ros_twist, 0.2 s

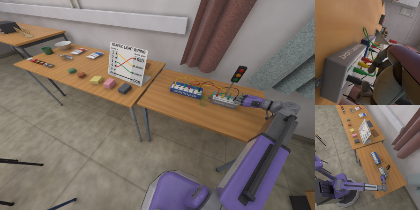R 726 -120 85, 84 34 -42, -38 93 0, 6, tips 18 30 104, 18 65 105, 6 36 86, -9 32 78, -19 33 70. Base. Head 23 49. Camera 28 201 610, 61 26 -75, 39 -92 0

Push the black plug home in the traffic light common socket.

twist: {linear: {x: 0.029, y: 0.015, z: -0.024}, angular: {x: 0.00, y: 0.00, z: 0.00}}
gripper: {position: 0.006}
thumb: {thumb_x: 0.000, thumb_y: 0.000, thumb_z: 0.000}
index: {index_x: 0.000, index_y: 0.000, index_z: 0.000}
middle: {middle_x: 0.000, middle_y: 0.000, middle_z: 0.000}
ring: {ring_x: 0.000, ring_y: 0.000, ring_z: 0.000}
little: {little_x: 0.000, little_y: 0.000, little_z: 0.000}
cmd_vel: {linear: {x: 0.000, y: 0.000}, angular: {z: 0.00}}
head: {pan: 0.00, tilt: 0.00}
